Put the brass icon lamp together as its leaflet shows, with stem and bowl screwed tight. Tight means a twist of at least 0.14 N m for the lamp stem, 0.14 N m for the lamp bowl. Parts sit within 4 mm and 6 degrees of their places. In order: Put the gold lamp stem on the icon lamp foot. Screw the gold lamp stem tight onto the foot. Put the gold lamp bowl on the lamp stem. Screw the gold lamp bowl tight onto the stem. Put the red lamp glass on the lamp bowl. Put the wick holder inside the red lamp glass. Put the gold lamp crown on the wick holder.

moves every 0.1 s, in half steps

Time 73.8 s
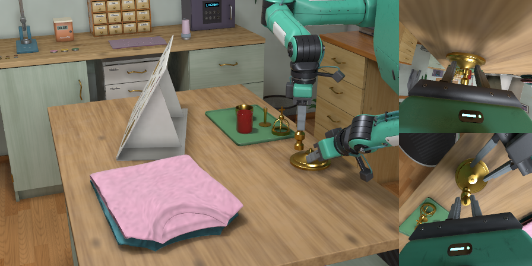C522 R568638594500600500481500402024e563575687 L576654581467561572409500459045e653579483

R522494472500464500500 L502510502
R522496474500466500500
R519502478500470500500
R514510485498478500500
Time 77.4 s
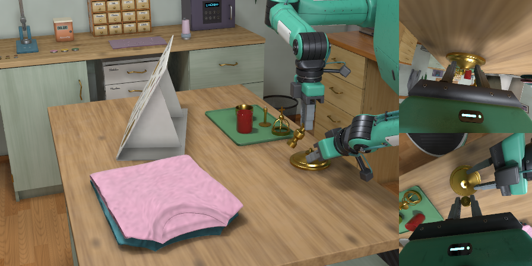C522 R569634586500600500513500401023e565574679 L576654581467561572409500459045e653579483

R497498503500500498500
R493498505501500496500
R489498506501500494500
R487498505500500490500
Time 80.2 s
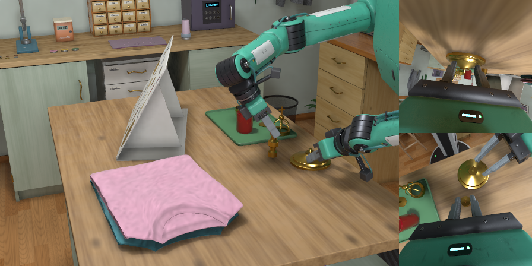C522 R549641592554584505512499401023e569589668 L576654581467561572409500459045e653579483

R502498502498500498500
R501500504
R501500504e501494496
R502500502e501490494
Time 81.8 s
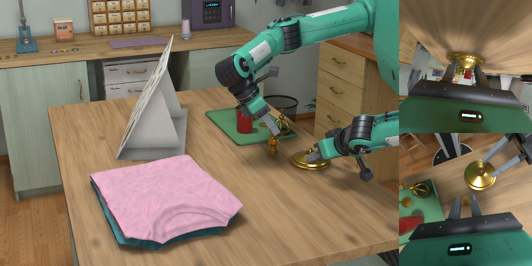C522 R550642599556582506512498401023e567591675 L576654581467561573409500459045e653579483

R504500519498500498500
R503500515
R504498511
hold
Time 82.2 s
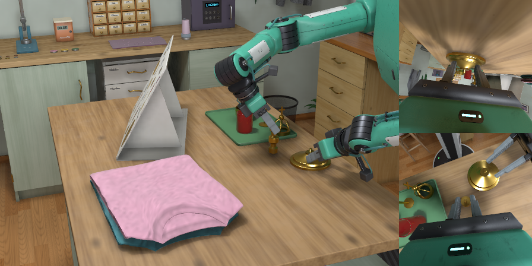C522 R551642601557582505512498401023e566592679 L576654581467561573409500459045e653579483

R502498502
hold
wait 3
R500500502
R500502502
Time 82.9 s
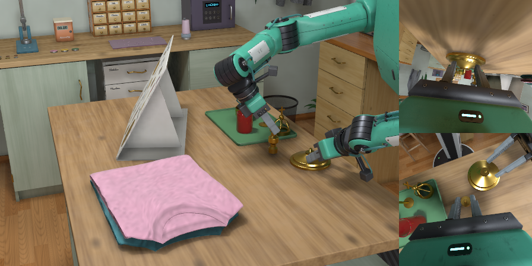C522 R551642601557582505512498401023e566592679 L576654581467561573409500459045e653579483

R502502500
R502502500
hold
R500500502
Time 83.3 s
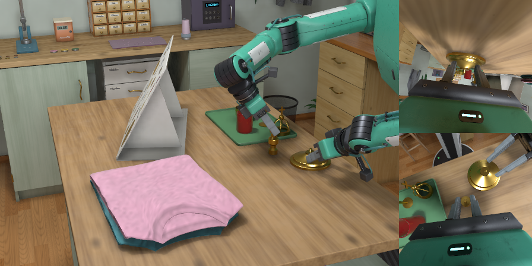C522 R551643601557582505512498401023e566593679 L576654581467561573409500459045e653579483

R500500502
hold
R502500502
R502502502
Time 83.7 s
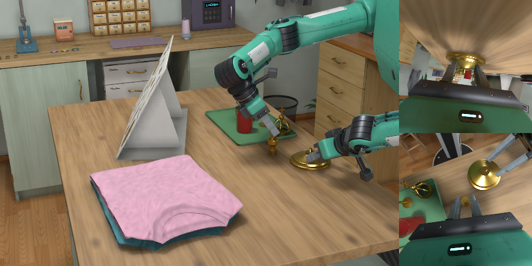C522 R550644601557582505512498401023e566593679 L576654581467561573409500459045e653579483

R502502500
R502502500
hold
R502498502
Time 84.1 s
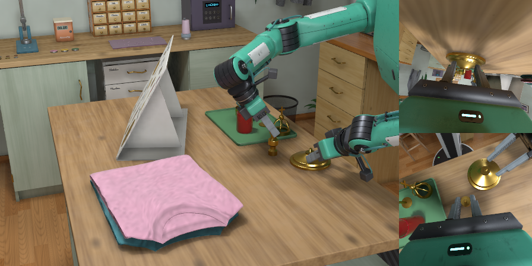C522 R550644601557582505512498401023e566593679 L576654581467561573409500459045e653579483

hold
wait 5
R502500500
hold
R502500500500500500521
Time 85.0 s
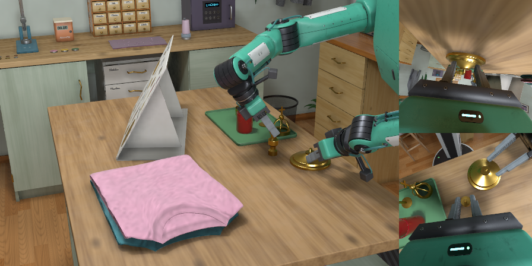C522 R550644601557582505512498401023e566593679 L576654581467561573409500459045e653579483

hold
hold
hold
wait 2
R502500502499500504500
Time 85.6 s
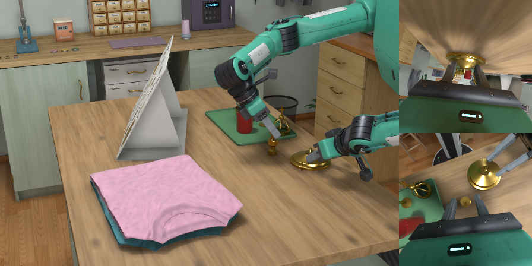C522 R551644601557582505512498401044e566593679 L576654581467561573409500459045e653579483

R502500502500500508500
R500502502500500510500
R502502502499500514500
R500504502498500518500
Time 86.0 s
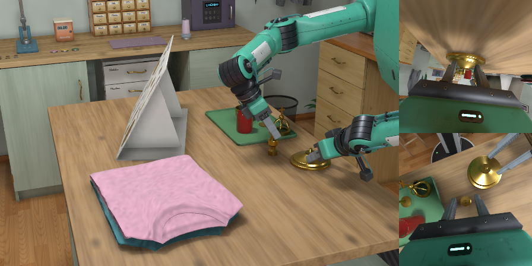C522 R550645601552585505513498401044e565592682 L576654581467561573409500459045e653579483

R500504502497500522500
R500504500497500522500
R498504502497500522500
R499504504497500524500
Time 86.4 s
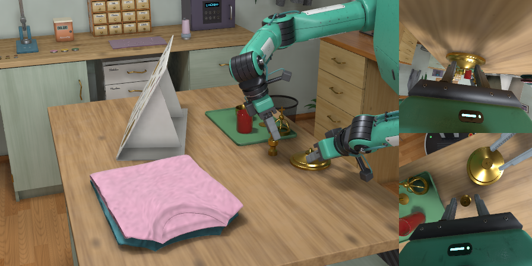C522 R550646601536593504513499401044e564590686 L576654581467561573409500459045e653579483

R500504502497500524500
R500504502497500522500
R498502500497500522500
R498502502499500524500
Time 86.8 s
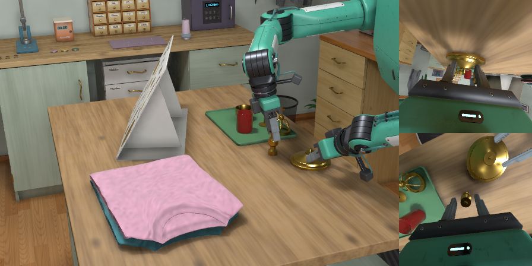C522 R550647602520598502513499401044e563587691 L576654581467561573409500459045e653579483

R500504502499500524500
R500506500498500520500
R498510502498502518500
R500516502499502514500
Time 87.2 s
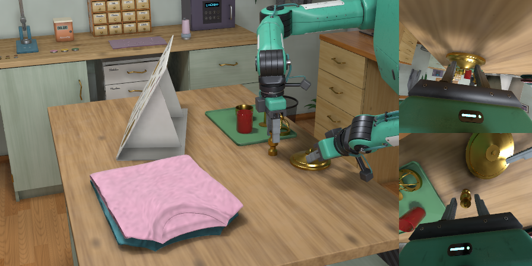C522 R549648602506600501513500401044e562584693 L576654581467561573409500459045e653579483

R502522502498500508500
R502526502
R502524502500500502500
R502520500
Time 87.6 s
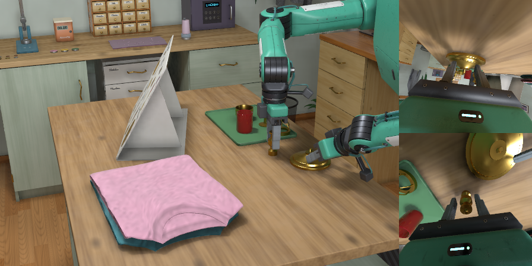C522 R549654602500600500512500401044e562586693 L576654581467561573409500459045e653579483

R500516500
R500510500
hold
hold
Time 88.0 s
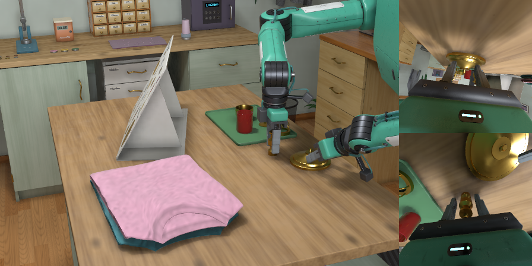C522 R549656602500600500512500401044e562588693 L576654581467561573409500459045e653579483

hold
R502498500500500500494
R504498501500500500489
hold
hold
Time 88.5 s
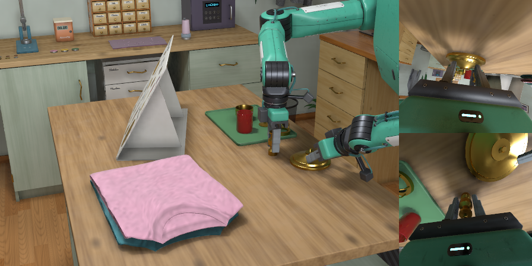C522 R550656602500600500512500401033e562588693 L576654581467561573409500459045e653579483

R502498502500500500467
hold
hold
R500498500
hold
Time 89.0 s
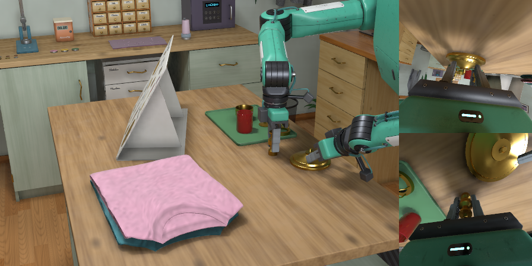C522 R549656602500600500512500401028e562588693 L576654581467561573409500459045e653579483

hold
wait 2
R502494500
R502488500
R502480500
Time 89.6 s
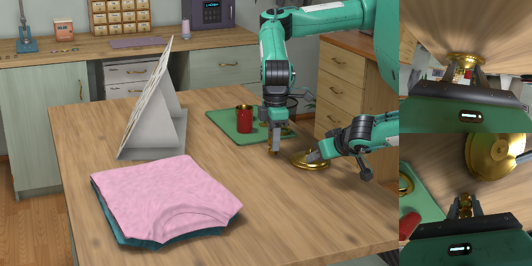C522 R550655601500600500512500401028e562587693 L576654581467561573409500459045e653579483

R502474500
R502466502
R502462502
R502464502
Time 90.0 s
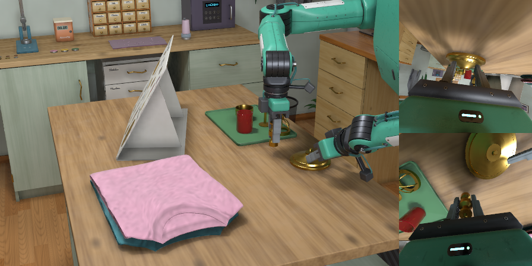C522 R550648601500600500513500401028e562584693 L576654581467561573409500459045e653579483

R502470500
R502474502
R500478502
R500482502
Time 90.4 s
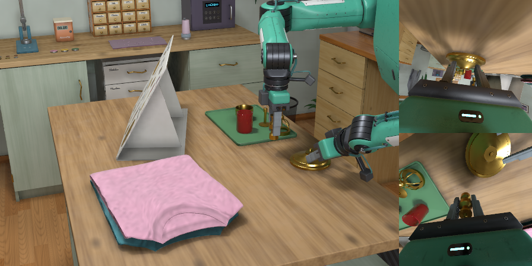C522 R550644602500600500512500401028e562581693 L576654581467561573409500459045e653579483

R500488500
hold
hold
R502496502
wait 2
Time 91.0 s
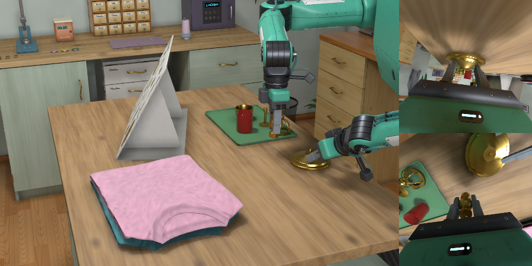C522 R550643601500600500512500401028e562580693 L576654581467561573409500459045e653579483

R507498497
R515496495
R523494491
R527494487
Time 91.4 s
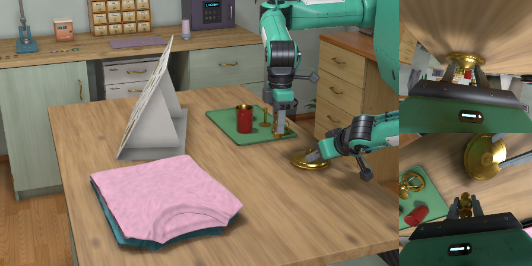C522 R553642600500600500512500401028e562580692 L576654581467561573409500459045e653579483

R535496481
R540498476498500500500
R542498474
R542498474
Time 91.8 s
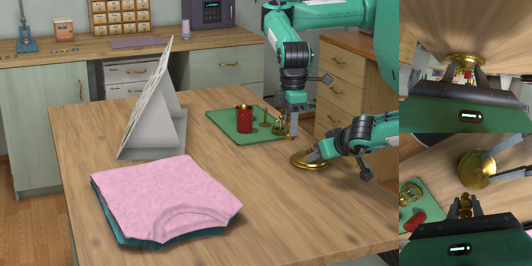C522 R560642595500600500512500401028e563580688 L576654581467560573409500459045e653579483

R545498473
R547498473
R544498475
R535498479
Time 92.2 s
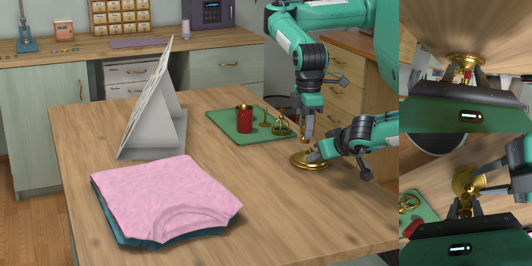C522 R569642590500600500512500401028e564580682 L576654581467560573409500459045e653579483

R526500485
R518504492
R511508496
R504508499
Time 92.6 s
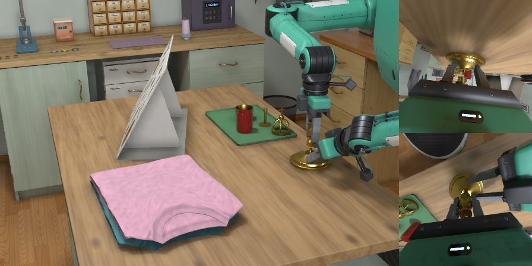C522 R574644587500600500512500401028e565581680 L576654581467560573409500459045e653579483

R500504500
hold
R502498502
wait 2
R500500500
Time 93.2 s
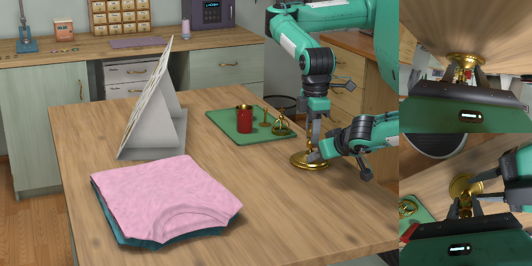C522 R573644587500600500512500401028e565581680 L576654581467561573409500459045e653579483

R498500500
R498500500
R500502500
hold
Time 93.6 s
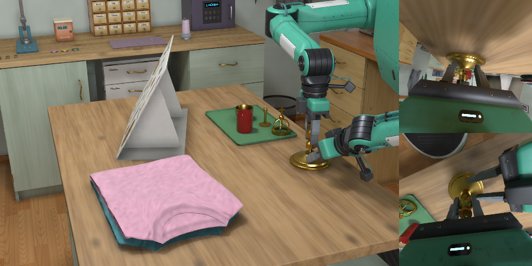C522 R573645587500600500512500401028e565582679 L576654581467561573409500459045e653579483

hold
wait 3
R500500500
hold
hold
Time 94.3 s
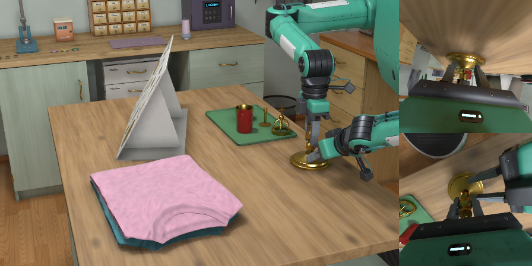C522 R573646586500600500512500401028e565582679 L576654581467560573409500459045e653579483

R500500502
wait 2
R500500502
hold
R500502502
R500498502
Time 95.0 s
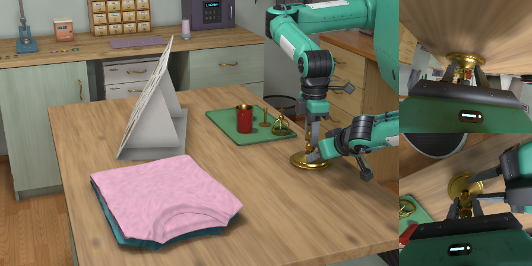C522 R573646586500600499512499401028e565582679 L576654581467561573409500459045e653579483

hold
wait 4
R502498502
hold
R502500502
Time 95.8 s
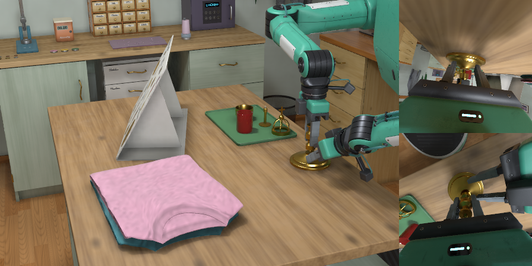C522 R573646587500600500512500401028e565582679 L576654581467560573409500459045e653579483

R504500501
R504502501
hold
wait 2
R500500502
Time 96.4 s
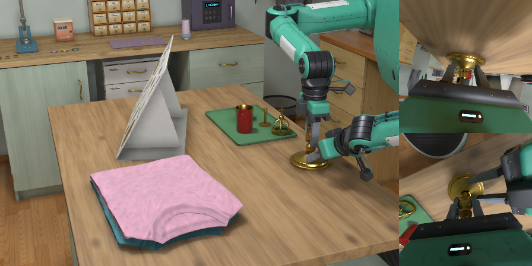C522 R573647587500600500512500401028e565582679 L576654581467561573409500459045e653579483

hold
R502500502
R500500502
hold
hold
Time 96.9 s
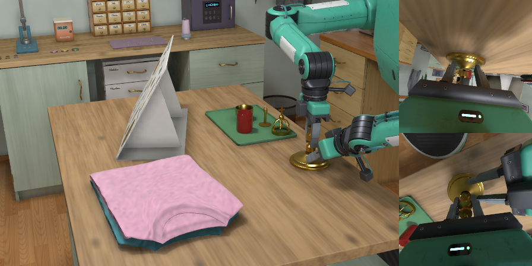C522 R573647587500600500512500401028e565583679 L576654581467560573409500459045e652579483

R500500502500506500500
R500500502500518500500
R500500502500532500500
R500502502500546500500
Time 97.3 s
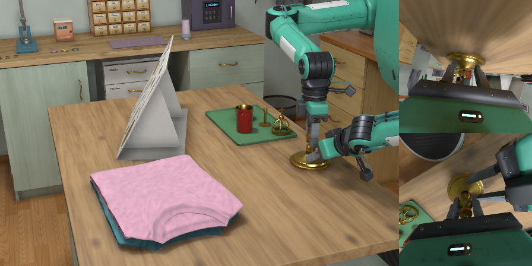C522 R573647586500600500504500400028e565583679 L576654581467560573409500459045e652579483

R500500502500558500500
R500500502500568500500
R500500502500574500500
R500500502500576500500
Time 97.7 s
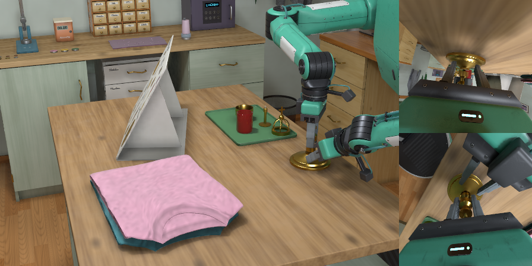C522 R573647586500600500455500411028e565583679 L576654581467560573409500459045e652579483

R500502502500578500500
R500500502500578500500
R500500502500576500500
R500500502500576500500
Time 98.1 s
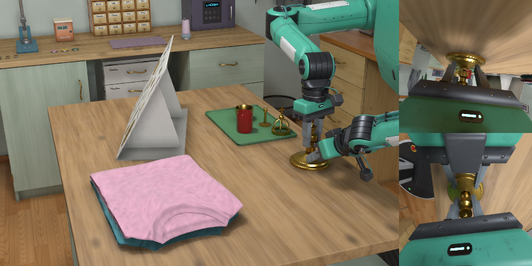C522 R573647586500600500414500449028e565583679 L576654581467560573409500459045e652579483

R502500502500576500500
R502500502500574500500
R502500502498576500500
R502500502498576500500
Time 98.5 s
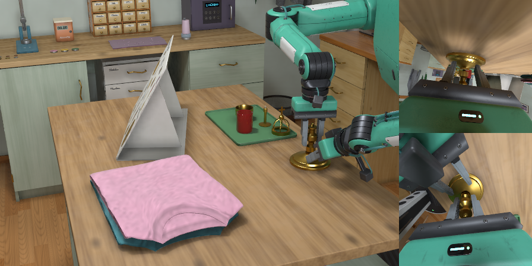C522 R573647586500600500400500502028e565583679 L576654581467560573409500459045e653579483

R502500502500576498500
R502500502500574498500
R502500502500574500500
R502502502498574500500
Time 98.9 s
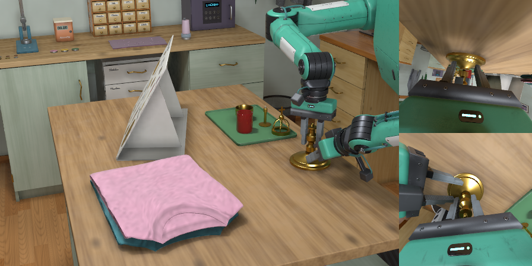C522 R573647586500600500417500555028e565584679 L576654581467560573409500459045e653579483

R502500502498576500500
R502500502500576498500
R502500502500576498500
R502500502498574500500
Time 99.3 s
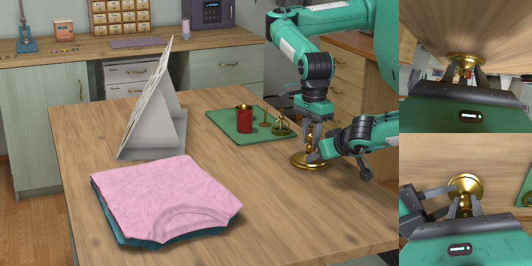C522 R573647587500600500452500588028e565585679 L576654581467560573409500459045e653579483

R502500502498576500500
R502500502500576500500
R502500502498574500500
R502500502498574500500
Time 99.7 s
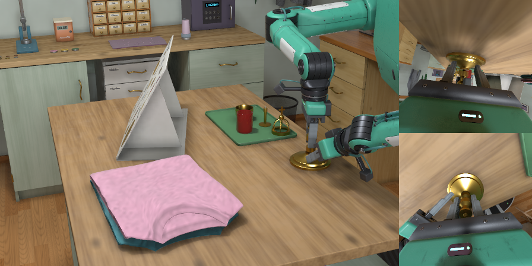C522 R573647587500600500513500599028e565585679 L576654581467560573409500459045e653579483

R502500502500576500500
R502500502500576500500
R502500502498568500500
R502498502498558500500
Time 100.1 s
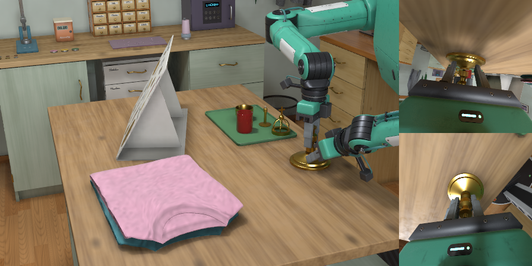C522 R573647587500600500558500582028e565586680 L576654581467560573409500459045e653579483

R502500502500544500500
R502500502500530500500
R502500502500516500500
R502500502500508500500
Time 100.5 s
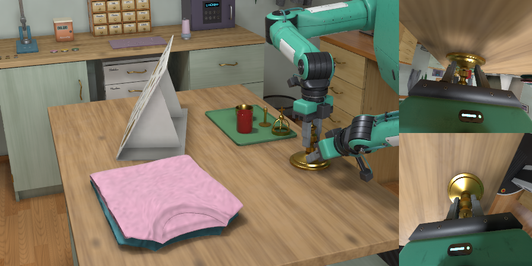C522 R573647587500600500579500561028e565586680 L576654581467560573409500459045e653579483

hold
hold
R500496500
R500498500500498500514
R500498500500498500510
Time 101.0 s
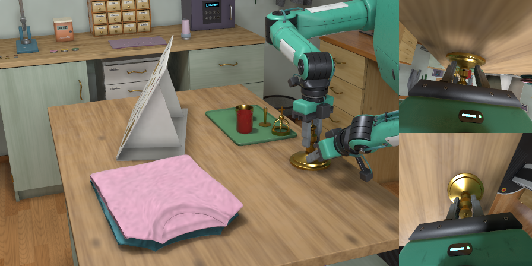C522 R573647587500600500580500560029e565586680 L576654581467561573409500459045e653579483

hold
hold
R502498502500498500500
R502498502500482500500
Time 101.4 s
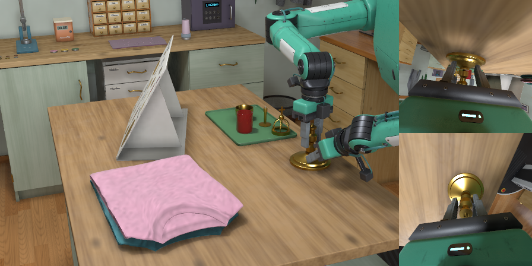C522 R573647587500600500578500562038e565586679 L576654581467561573409500459045e653579483

R502498502500460500500
R502500502500434500500
R502500502500414500500
R500498502500402500500
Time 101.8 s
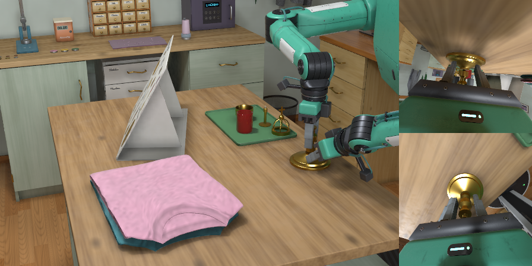C522 R573647587500600500545500589038e565585680 L576654581467561573409500459045e653579483

R500498502500396500500
R502500500498392500500
R502500500498390500500
R502498500500392502500
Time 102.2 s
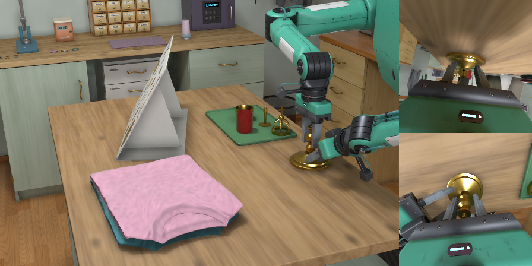C522 R573647587500600500459500591038e565584680 L576654581467561573409500459045e653579483

R502498500500392502500
R502500500500392500500
R502500500500392500500
R502500500500390500500
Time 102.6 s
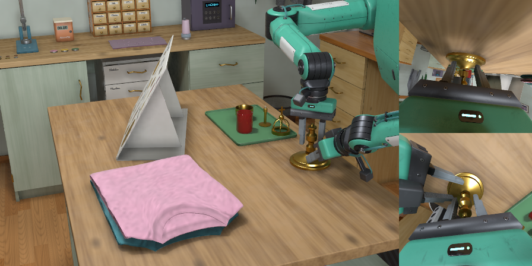C522 R573647587500600500406500534038e565583679 L576654581467561573409500459045e653579483

R502498500500392500500
R500498502500392500500
R500498502498392500500
R500498502498390500500
